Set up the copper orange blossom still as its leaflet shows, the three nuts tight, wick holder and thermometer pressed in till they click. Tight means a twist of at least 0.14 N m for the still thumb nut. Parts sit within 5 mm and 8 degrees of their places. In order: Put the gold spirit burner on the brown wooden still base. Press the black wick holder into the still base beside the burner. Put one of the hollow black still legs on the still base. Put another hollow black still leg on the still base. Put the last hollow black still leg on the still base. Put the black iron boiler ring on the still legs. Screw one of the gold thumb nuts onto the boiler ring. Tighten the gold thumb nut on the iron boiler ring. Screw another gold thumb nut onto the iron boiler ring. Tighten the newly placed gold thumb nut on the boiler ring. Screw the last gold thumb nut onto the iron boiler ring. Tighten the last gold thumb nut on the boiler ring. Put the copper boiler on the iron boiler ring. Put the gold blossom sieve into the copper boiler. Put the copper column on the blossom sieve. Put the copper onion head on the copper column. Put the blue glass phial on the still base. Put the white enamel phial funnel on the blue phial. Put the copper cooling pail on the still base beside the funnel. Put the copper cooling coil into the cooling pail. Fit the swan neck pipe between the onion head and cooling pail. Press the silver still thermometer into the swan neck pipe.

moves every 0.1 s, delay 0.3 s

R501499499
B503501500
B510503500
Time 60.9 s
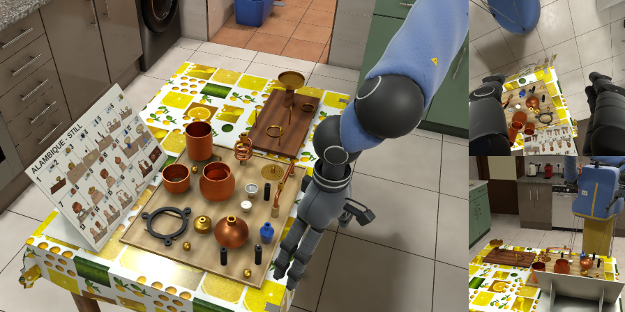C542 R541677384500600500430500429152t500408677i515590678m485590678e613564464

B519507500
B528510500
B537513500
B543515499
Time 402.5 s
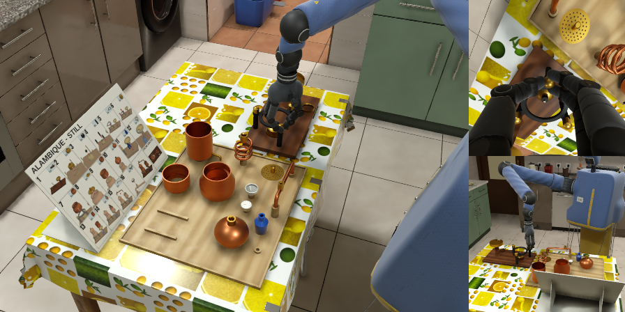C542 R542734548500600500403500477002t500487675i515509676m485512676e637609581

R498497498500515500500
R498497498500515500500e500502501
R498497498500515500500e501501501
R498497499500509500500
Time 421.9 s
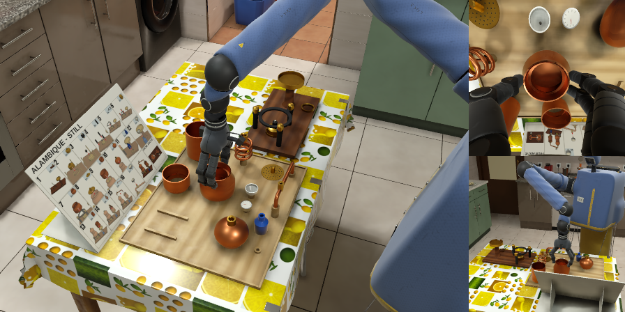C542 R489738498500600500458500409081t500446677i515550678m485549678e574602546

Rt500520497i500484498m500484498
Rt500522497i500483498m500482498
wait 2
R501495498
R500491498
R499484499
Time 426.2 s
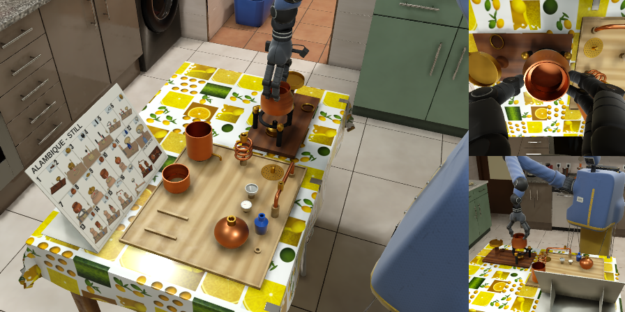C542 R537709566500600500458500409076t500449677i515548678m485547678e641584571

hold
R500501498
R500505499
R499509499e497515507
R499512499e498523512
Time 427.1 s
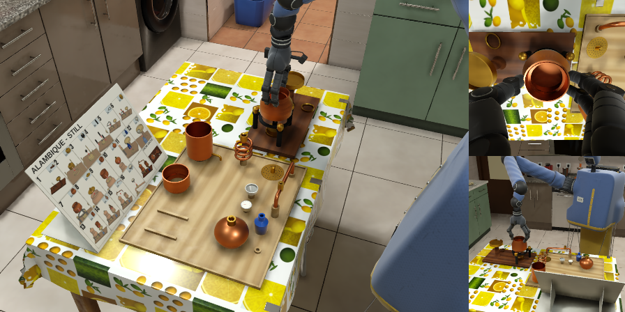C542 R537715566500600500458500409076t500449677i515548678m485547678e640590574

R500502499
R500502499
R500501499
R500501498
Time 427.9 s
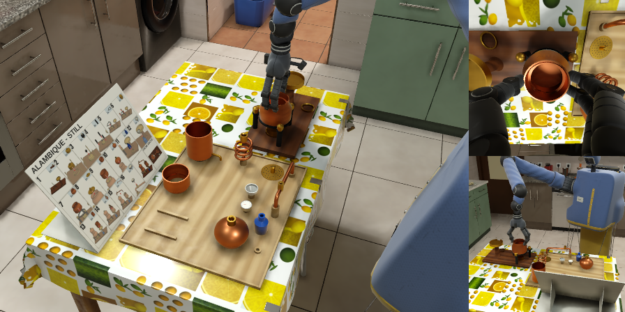C542 R537719566500600500458500409076t500449677i515548678m485547678e639594576

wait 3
R500501498t500511499i500492499m500491499
Rt500499500i500499500m500499500
Rt500499500i500502500m500502500
Rt500498500i500503500m500503500
Rt500497500i500504500m500504500
Rt500493500i500508500m500509500
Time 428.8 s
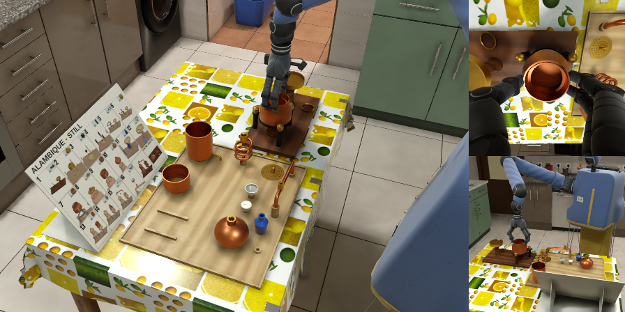C542 R537720566499600500458500409078t500447677i515548678m485547678e639595576

Rt500491500i500510500m500511500
Rt500494500
Rt500498500
hold
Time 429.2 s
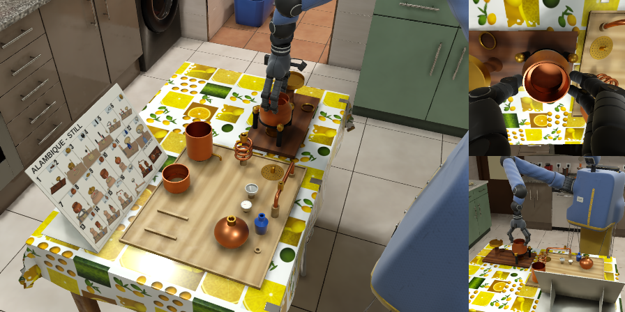C542 R537720566500600500458500409087t500443677i515553678m485552678e639595576

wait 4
R500496498
R500492498
R500486499
R500482500
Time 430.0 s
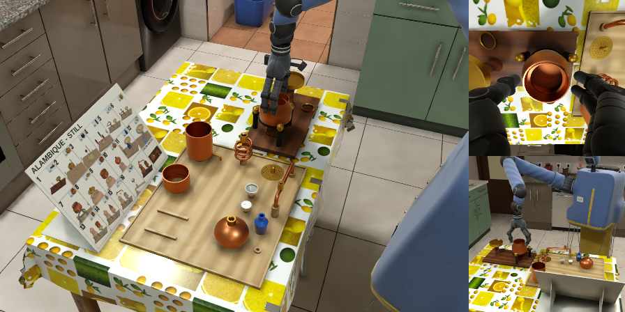C542 R537720566500600500458500409100t500438677i515560678m485561678e639595576

R501480499
R501481498e502491495
R500486498
R499491498
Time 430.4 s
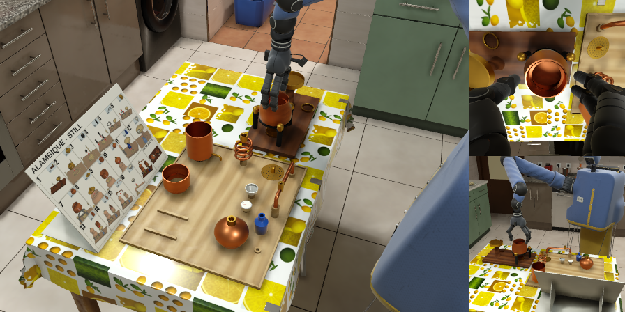C542 R537716566500600500458500409100t500438677i515560678m485561678e640592576

hold
R500498499
hold
hold
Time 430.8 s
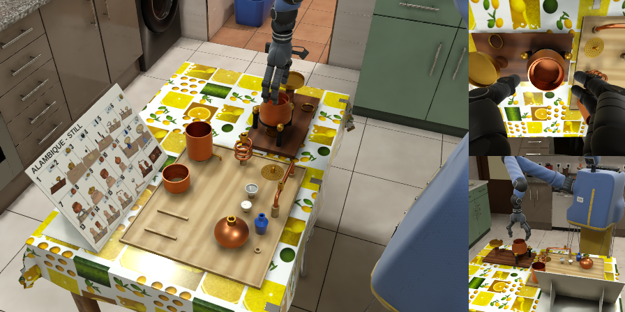C542 R537710566500600500458500409100t500438677i515560678m485561678e642589574

R500499495t500506500i500495500m500496500
R500499491t500514500i500487500m500488500
R500499486500501500500i500487500m500488500
R499499479500502500500t500507500i500488500m500488500
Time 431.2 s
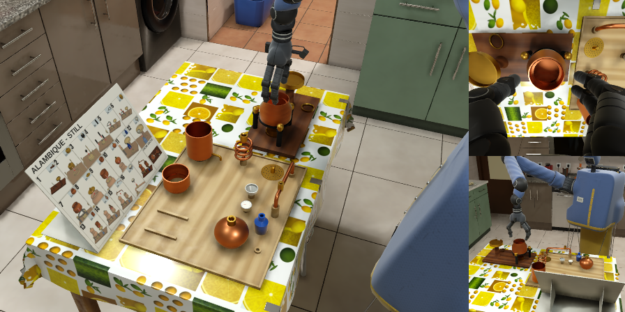C542 R537709566500600500458500409100t500438677i515560678m485560678e641589574

R498499471500503500500t500507500i500488500m500488500
R497500463500503500500t500511500i500488500m500488500e489499497
R496500457500503500500t500511500i500488500m500488500e485498496
R495499453500504500500t500512500i500488500m500488500e484499496
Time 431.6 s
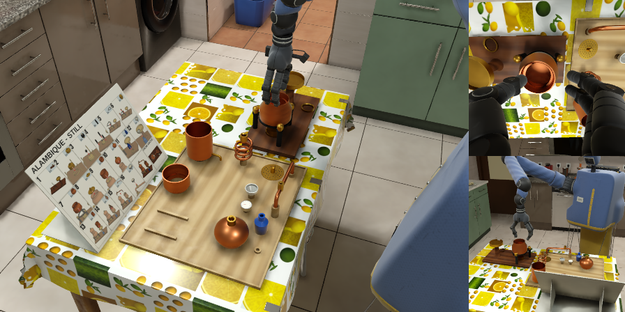C542 R537709559500600500456500410072t500451677i515545678m485547678e640589574

R496500453499504500500t500512500i500488500m500488500e483500496
R497500453499504500500t500511500i500496500m500495500e482501495
R498504459499504500500t500505500i500496500m500495500e482503496
R497510466499503500500i500499500m500498500
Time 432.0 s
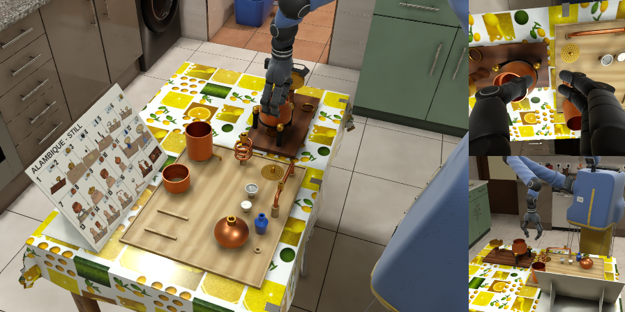C542 R535710540500600501451500413043t500465677i515530678m485532678e634587571

R498514475499502500500t500504498i500495499m500495499
R499518483t500502500i500499500m500499500
R500521489t500504499i500498499m500498499
R501526493500500500500t500498501i500501501m500500501
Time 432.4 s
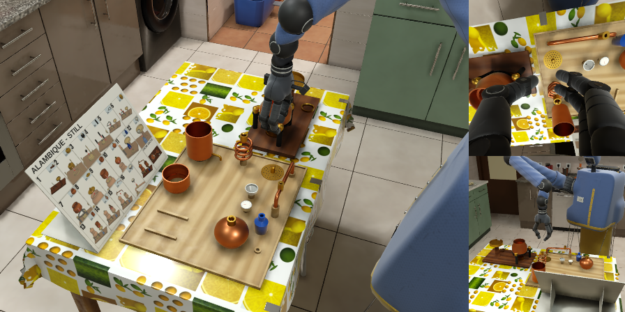C542 R534713523500600500446500416030t500473677i515526678m485526678e626587569

R501530496t500499501i500500501e490519505
R501532497e491520505
R501532498e491522507
R500531499e491522507
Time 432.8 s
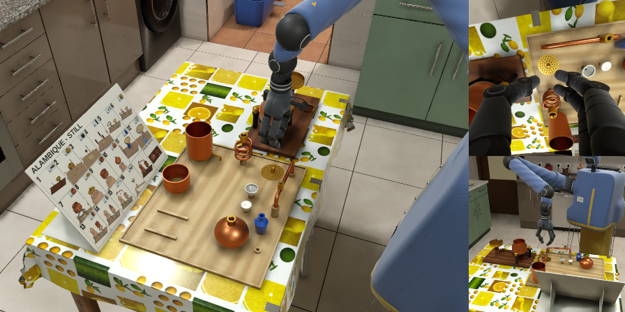C542 R534725519500600500446500416027t500475676i515524678m485524678e620594570

R500527499
R499521499
R499513499
R500507498
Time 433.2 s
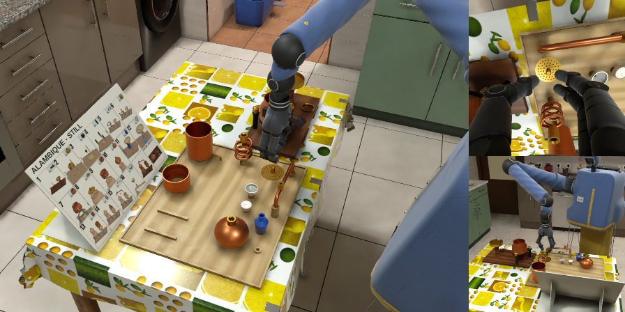C542 R534739519500600500446500416027t500474677i515524678m485524679e615602572

R500502499
hold
hold
hold
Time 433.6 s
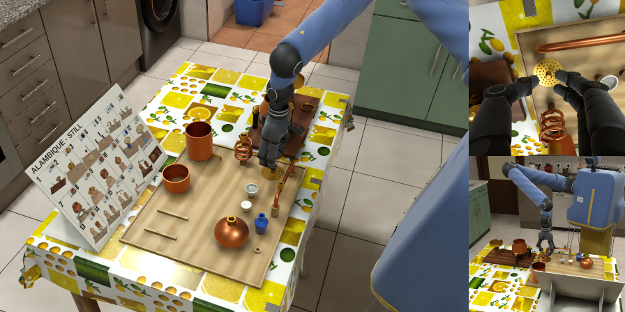C542 R534745519500600500446500416027t500474677i515524678m485524679e612607573

R500501498
R500503498
R500506499
R500509499
R501511499
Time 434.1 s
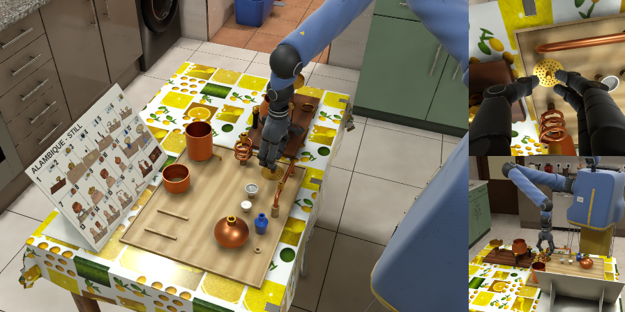C542 R534746519500600500446500416027t500474677i515524678m485524679e612608573

R501510499e498507501
R500507499
R500504499
hold
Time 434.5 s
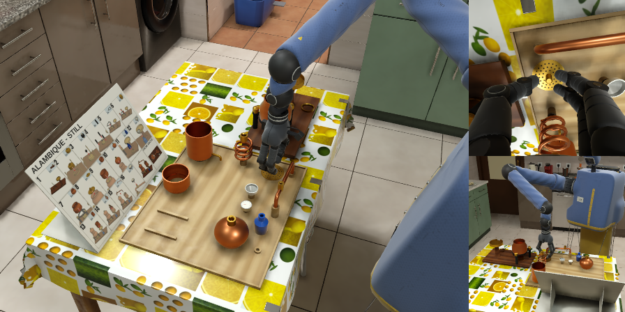C542 R534749519500600500446500416027t500474677i515524678m485524679e611611574

hold
hold
Rt500506500i500494500m500493500
hold
Rt500506499i500494499m500493499
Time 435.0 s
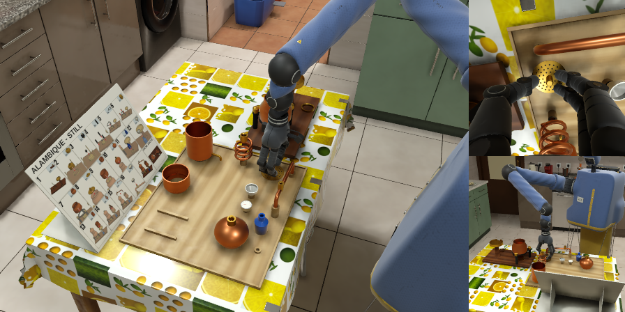C542 R534752519500600500446500416027t500474677i515524678m485524679e610612574

Rt500506499i500494499m500493499
Rt500505500i500495500m500494500
Rt500504500i500496500m500495500
Rt500504500i500496500m500495500
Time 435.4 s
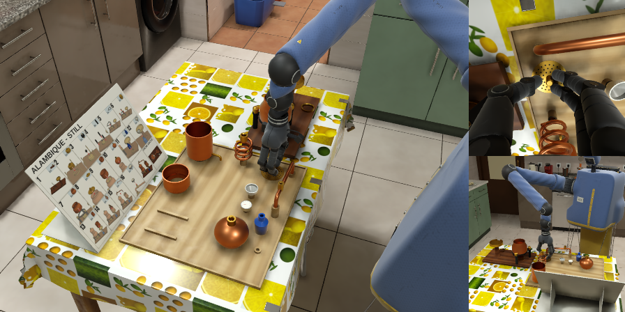C542 R534752519500600500446500416014t500481677i515518678m485517678e610612574

Rt500505500i500495500m500494500
Rt500505500
Rt500499500i500495500
Rt500503498i500498499m500497498
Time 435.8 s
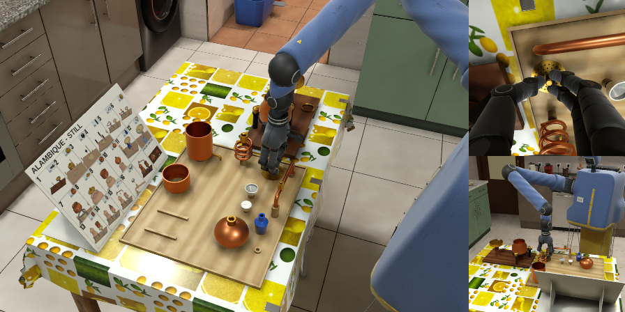C542 R534752519500600500446500416003t500486677i515512678m485511678e610612574

Rt500507497i500496498m500494497
Rt500511495i500494496m500492496
Rt500510496
Ri500493497
R500498498t500507498i500494498m500497499
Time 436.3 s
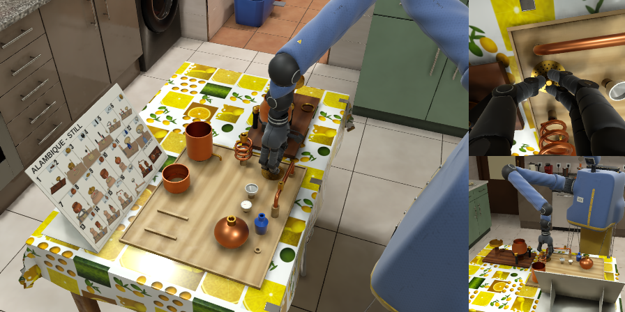C542 R534752519500600500446500416000t500487676i515510678m485508678e610612574

R500496499t500505498i500495498m500498499
R500493499
R500490499i500495498
R500490499
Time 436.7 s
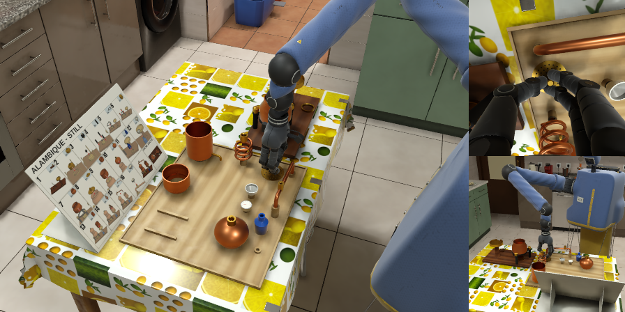C542 R534752519500600500446500416000t500490676i515510678m485505677e610612574

R500492499
R500495499
hold
hold
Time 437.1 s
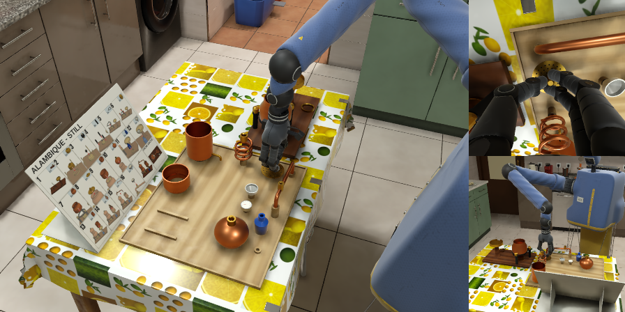C542 R534749519500600500446500416000t500490676i515511678m485505677e612610574

R500496499
R500492499
R500485498
R500478498e506487498
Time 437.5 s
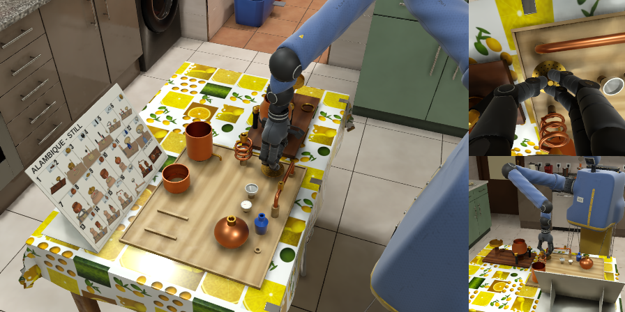C542 R534748519500600500446500416000t500490676i515511678m485505677e612610574

R500472499e509482497
R500469499e511482497
R500468499e511483497
R500467498e510482496
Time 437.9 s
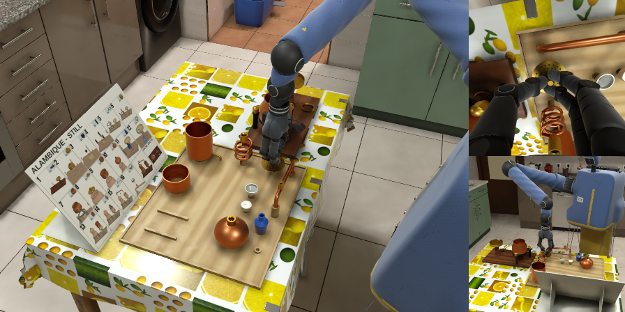C542 R534741519500600500446500416000t500490676i515511678m485505677e614606573

R500467498e509482496
R499468499e510483496
R500469502e511485496
R501473505e512488498
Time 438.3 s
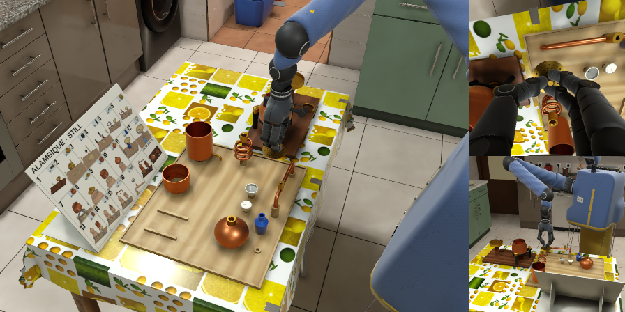C542 R534727519499600500446500416000t500490676i515511678m485505677e618597571

R501476509e513490499
R501481512e513493500
R500484517e513495502
R501487521e513497503
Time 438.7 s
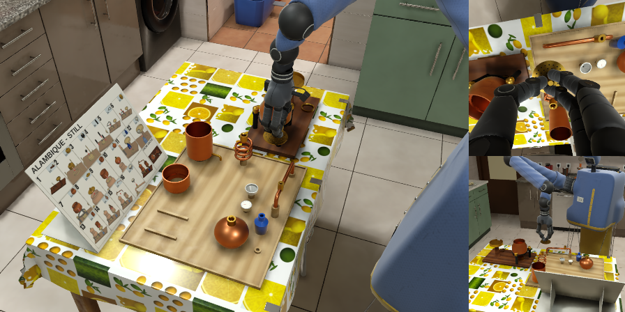C542 R534714521500600500446500416000t500490676i515511678m485505677e623589569

R502491525e514500504
R503495529e515503506
R504497530e514504506
R503498532e513504506
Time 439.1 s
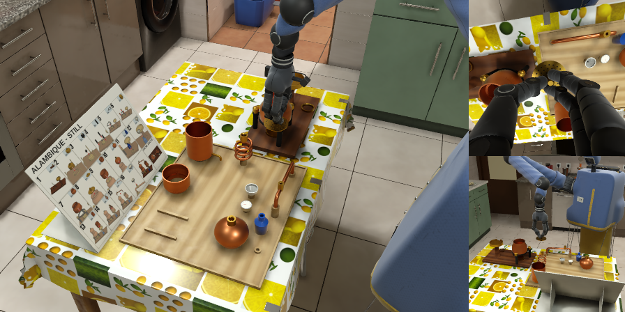C542 R535708530500600500446500416000t500490676i515511678m485505677e629586569

R502499532e511505505
R501499532e509505505
R501499533e509505505
R502499532t500506498i500494498m500497499e508504504
